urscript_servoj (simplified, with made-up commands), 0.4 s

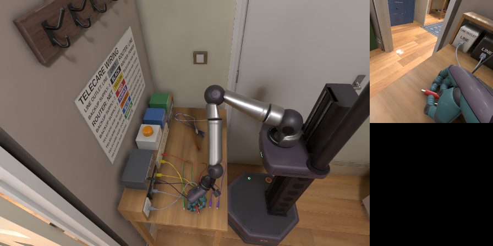R joints 12 77 49 111 25 -34 -49, 450 311 797, -13 34 -93, 94 35 0, 1, tips 17 34 107, 19 56 108, 7 43 66, -10 40 59, -22 40 53. Torso joints 728. Base. Camera 394 685 1845, 14 -67 -73, -99 -13 -6
servoj([0.2082, 1.3450, 0.8599, 1.9348, 0.4412, -0.5943, -0.8497])
rq_move(254)
set_thumb([0.017, 0.034, 0.107])
set_index([0.019, 0.056, 0.108])
set_middle([0.007, 0.043, 0.066])
set_ring([-0.010, 0.040, 0.059])
set_little([-0.022, 0.040, 0.053])
set_torso([0.728])
set_base([0.000, 0.000, 0.0000])

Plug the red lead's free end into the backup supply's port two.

servoj([0.2190, 1.2750, 0.8916, 1.9756, 0.5357, -0.6510, -0.8185])
rq_move(255)
set_thumb([0.018, 0.040, 0.104])
set_index([0.020, 0.050, 0.105])
set_middle([0.007, 0.045, 0.063])
set_ring([-0.010, 0.042, 0.057])
set_little([-0.022, 0.041, 0.052])
set_base([0.000, 0.000, 0.0002])
